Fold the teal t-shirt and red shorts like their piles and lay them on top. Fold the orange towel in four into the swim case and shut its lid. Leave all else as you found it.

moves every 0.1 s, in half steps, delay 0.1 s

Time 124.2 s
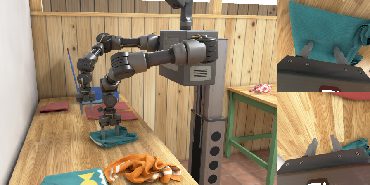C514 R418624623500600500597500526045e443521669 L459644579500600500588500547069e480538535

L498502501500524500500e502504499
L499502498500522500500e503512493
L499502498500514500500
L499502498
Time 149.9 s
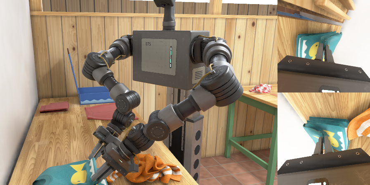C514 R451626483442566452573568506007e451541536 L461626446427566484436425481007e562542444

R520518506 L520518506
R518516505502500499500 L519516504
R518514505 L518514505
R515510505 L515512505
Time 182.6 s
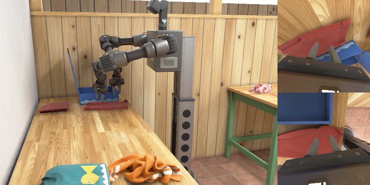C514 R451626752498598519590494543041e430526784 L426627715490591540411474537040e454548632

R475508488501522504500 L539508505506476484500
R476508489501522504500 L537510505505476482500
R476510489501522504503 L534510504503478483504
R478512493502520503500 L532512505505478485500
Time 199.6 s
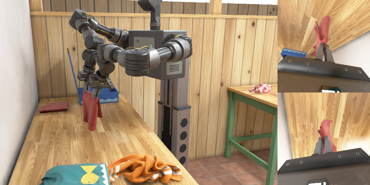C514 R419589617482597513584509553008e408486652 L435590592466587536417490445007e491532516

B512499422
B512499423
B512499426
B511499430
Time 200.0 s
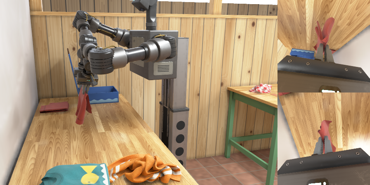C514 R408589647486597518596509528008e408486686 L416589618477587544405490470007e446532531

B510499435
L502498499 B509499440
B508499444
B508499449
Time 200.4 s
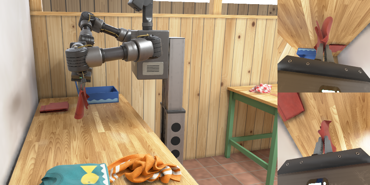C514 R405589667489597520599509511008e411486702 L408589637485587548401490487007e426532544

B507499456
R501500497 B506499463
B504499469
L502498496 B503499476
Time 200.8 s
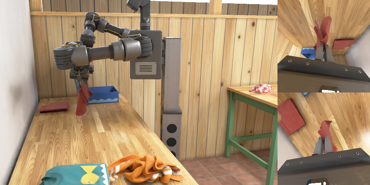C514 R406590684492597521600509496008e417486719 L404589654492587549401490502007e407532561

B503499483
R501498497 B502499490
hold
hold
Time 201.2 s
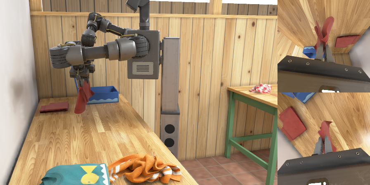C514 R406589689493597522599509492008e419486723 L403589659494587550401490506007e403532564

hold
L502500499
hold
hold
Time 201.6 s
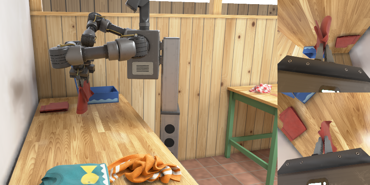C514 R406589689493597522599509492008e419486722 L404589658494587550401490506007e403532564

hold
hold
B500500500
hold
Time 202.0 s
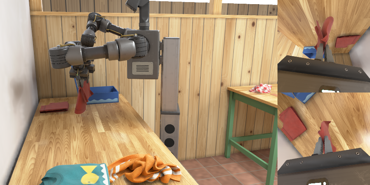C514 R406589689493597522599509492008e419486722 L404589659494587550401490506007e403532564

hold
hold
hold
hold
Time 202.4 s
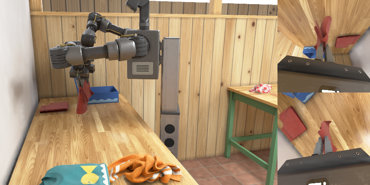C514 R406589689493597522599509492008e419486722 L404589659494587550401490506007e403532564

hold
hold
hold
hold
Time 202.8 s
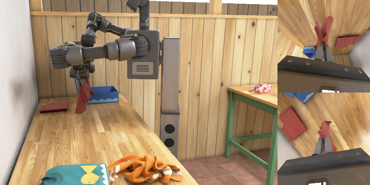C514 R406589689493597522599509492008e419486723 L404589659494587550401490506007e403532564

hold
hold
hold
hold
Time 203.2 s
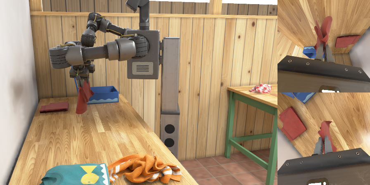C514 R406589689493597522599509492008e419486723 L404589659494587550401490506007e403532564

hold
hold
hold
hold
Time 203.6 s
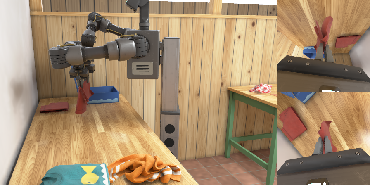C514 R406589689493597522599509492008e419486723 L404589659494587550401490506007e403532564

hold
hold
hold
hold
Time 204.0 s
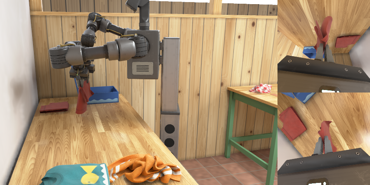C514 R406589689493597522599509492008e419486722 L404589659494587550401490506007e403532564

hold
R491498501501498502500 L493498500499498503500
R481496500501496504500 L484496501501496504500
R473496503502496506500 L475496502501494504500
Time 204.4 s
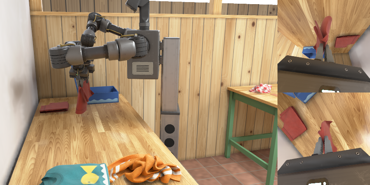C514 R405589689492597522599510493008e419486722 L402589659492586550401488505007e403532564

R471496503500496507500 L472496501499494506500
R467496505500496507500 L471496503499494506500
R466494506500496507500 L470496505500494507500
R463494505502494506500 L467496505500494507500
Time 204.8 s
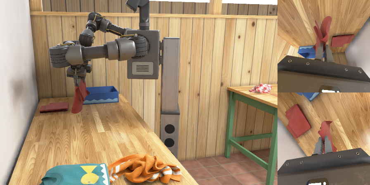C514 R398588690487597522599514496008e419486723 L396588659487586549401484501007e403531565

R460496505502494506500 L464494504500494507500
R458496506502494506500 L463494505502494506500
R455496508502494506500 L459494507502494506500
R454496511502494506500 L459496510499492506500
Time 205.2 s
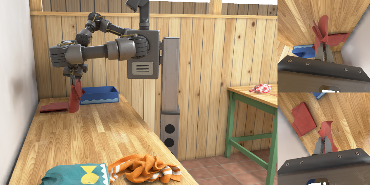C514 R389587691482596522598518501008e419486723 L388588661481585549402480496007e402531566

R453496512500496507500e500500500 L457496511500492507500
R451496513501496509500e500498500 L456498512500494507500
R449496514501494509500 L456498512500494507500
R449498514503494508500 L454496514500492507500
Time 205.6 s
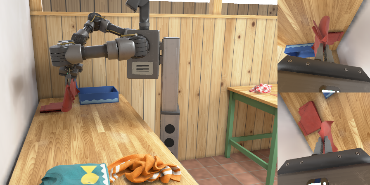C514 R379587693477595522597523505008e418487723 L379587663475584547403476492007e402530570

R451498516502494506500 L453498516503492508500
R450498519502494506500 L453498519503494508500
R448498520503494508500 L454500518500494507500
R447500521503494508500 L454498521500492507500
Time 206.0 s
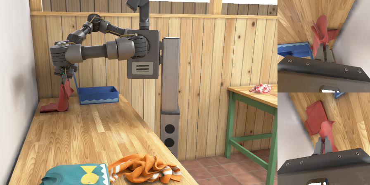C514 R368587697472593522596527509008e418489723 L369587667469583547405471487007e401531575

R448500522501494509500e494522513 L455500522501492509500
R449500524501494509500e494524516 L456500524503492508500e497496528
R449502524503494508500 L456500524503494508500
R449500524503494508500e494522509 L457500526503494508500
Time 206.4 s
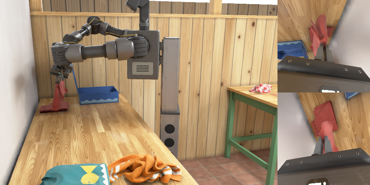C514 R358587701467592522594531513008e417492725 L360587671463581546407467482006e400531579

R452502525503494508500e494528516 L459504525500492507500
R451502527503494508500e493532519 L459502529500492507500
R452502529503494508500e493534519 L459500529503494508500
R455504530503494508500 L461502528503494508500
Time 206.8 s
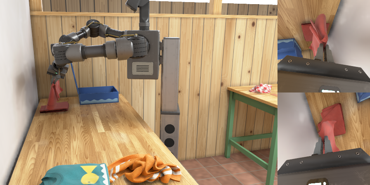C514 R347588707461589522592535518007e415500728 L350588678456578544410463477006e400531588

R455504527503494508500 L463504527503494508500
R456502524503496508500e497526509 L464502526503492508500
R459502525503496508500 L466502525503492508500
R463504527503494508500 L467504526503494508500
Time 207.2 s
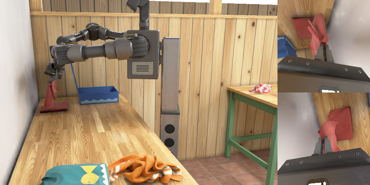C514 R339588712457587522590539522007e414504729 L344588682451576544413459473006e401532594

R462506525503494508500 L469506525503494508500
R464508521503496508500 L470506524503494508500
R465508520503496508500e496530505 L472508523503494508500
R470508520503494505500 L475510521502494506500
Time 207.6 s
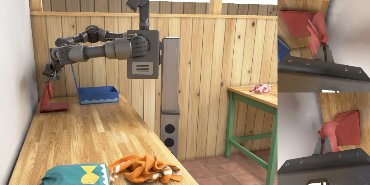C514 R330590718451584522586543526007e413510730 L336590688445572543417455468006e402534603

R473510520503494505500 L478510521502494506500
R474510519503494508500 L480508520503494508500
R478510517503496508500 L483508518503494508500
R479506516502496506500 L485508514504494507500
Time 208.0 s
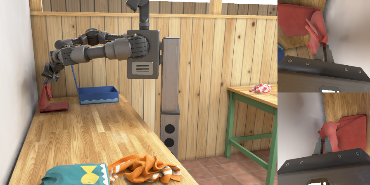C514 R324592722447582522584546530007e413514731 L332593693440569541420452464006e404536610

R484506513503496505500 L489508512503496505500
R491504508 L493504507
hold
hold
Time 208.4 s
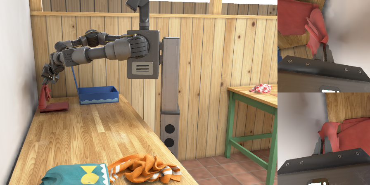C514 R322594724445581522582547532007e413515731 L330594695438567541422451462006e405537612

hold
hold
R501506502502500499500 L502506499
R503512501502498496500 L503512501
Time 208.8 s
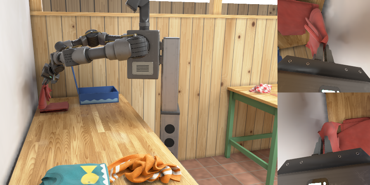C514 R322594724445581522582547532007e413516731 L330594695438567541422451462006e405537612

R506518501504498495500 L504518499
R506518501504500495500 L507518500
R506520501504500495500 L507520500
R507522503504500495500e497526492 L508520502502500499500
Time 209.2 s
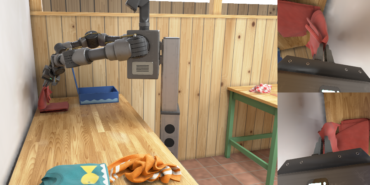C514 R323598724448582524584543534007e412518728 L331598695438567541422451462006e405540612

R507524503503500493500e496528493 L510522501
R511526505503500493500e497526492 L511524502
R509526503506498494500 L510528501
R511528502506498494500 L511528502
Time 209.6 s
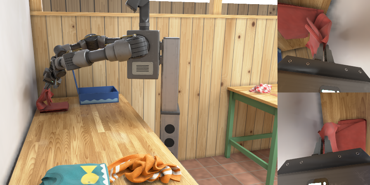C514 R325603725452584526586538535007e412523726 L333603695439567542421452462006e406543612

R514530503504500492500 L513530501502500499500
R515530505503500493500 L514528503
R515530505503500493500 L516528502
R517528503504498495500 L518528505499500498500
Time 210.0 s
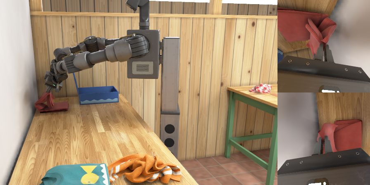C514 R327609725456585527587533536007e412527724 L335609696439567542421452461006e407546612

R519528504506498494500 L520530506
R522528507504500492500 L523528506
R523526506504500492500 L525526505
R526526507504500492500 L525526505502502499500e501512494
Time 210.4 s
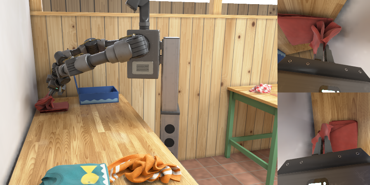C514 R331615726460587529588528537007e412530724 L340615697440568542421453462006e408550612

R527526509504498492500 L526526507
R527526509503498493500 L526524507
R526524507503500493500 L526524507
R526524507504500492500 L525524505
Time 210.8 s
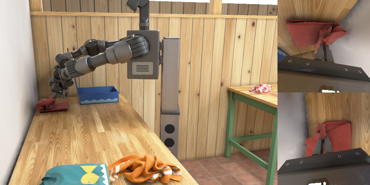C514 R336620728464588531589523539007e413532726 L345620698440568543420454462006e409553612

R526522507504500492500 L526524507502500499500
R526522507503500493500 L525524505
R523522506503500493500 L523522506
R523522506504498492500 L524522508499500498500
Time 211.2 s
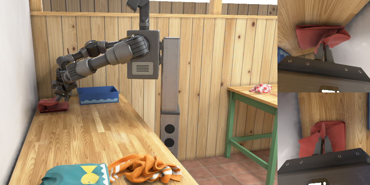C514 R342625729468589533590518539007e413534727 L350625700441568543420454462006e410557612

R524522508504498492500 L526520507
R523520506503498493500 L525518505502500499500
R523518506503500493500 L522518505502500499500
R520516506503500493500 L520516506
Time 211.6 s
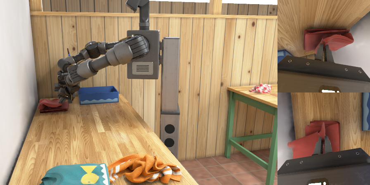C514 R347630731473590535591511541007e413537728 L355630701442568544419455462006e412561612

R520516506503500493500 L520516506
R520516506503500493500 L520516506
R518514505504500492500 L519514504501502497500
R517514503504498492500 L517512503
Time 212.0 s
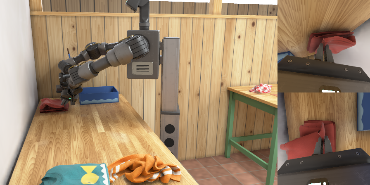C514 R351633732477590537591507541007e414538728 L359633702442569544419455462006e413563612

R515512505503498493500 L514510503e502502503
R513510506503500493500 L512510504e502500506
R509506503 L509506503
hold
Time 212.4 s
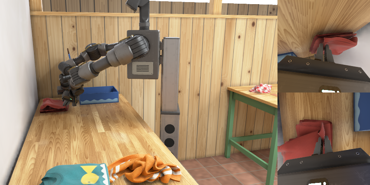C514 R353635732480590539591502541008e414540726 L362635703442569544419456462007e414564613

hold
R501504502
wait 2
R505506504502498499500 L503506501
R506508506 L506508501498498501500
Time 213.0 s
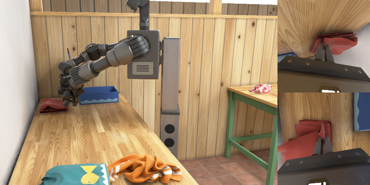C514 R353635732480590539591502541008e414540726 L362635703442569544419456462007e414564613

R508510504502496499500 L509510503
R509514506502496499500 L509512503498498501500
R510514508502496499500 L509512503497500499500
R510514508502498499515 L509512503497500499504
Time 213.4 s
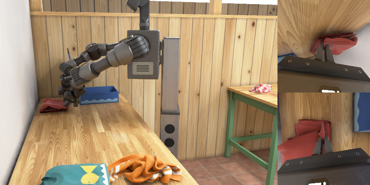C514 R354636732478589539590503544008e414540728 L363636703440568543420454461008e414565614

R508514509502498496495 L507510503497500499500
R507514507502500496511 L507508503499500498512
R503510505501500497500 L507506503
R505506504501500497516 L501500502499500498508
